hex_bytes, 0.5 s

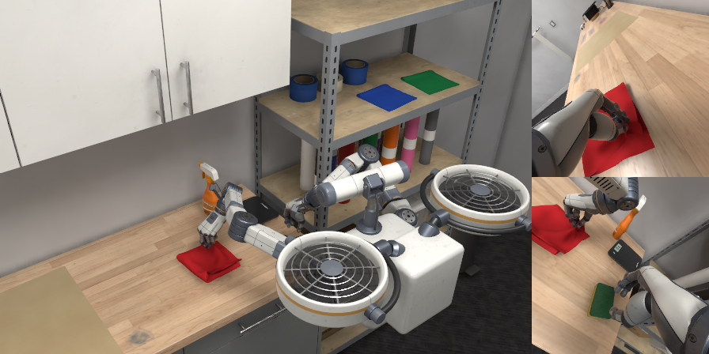R 100 1286 1624, 0 100 1, -65 -1 76, 27, tips 15 26 124, 24 68 125, 6 68 125, -10 41 66, -21 39 60. L -214 1381 1643, 0 100 1, 77 0 63, 0, tips 15 -40 125, 24 -50 126, 7 -51 126, -10 -43 56, -22 -42 51. Camera 2326, 0 55 83, 100 0 0

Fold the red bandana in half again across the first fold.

800800800800800800B828008008008008008008008008008008008008008008007FC835806800800800B627EB9D985E8296A98328036898397FC81A8517F980C83F
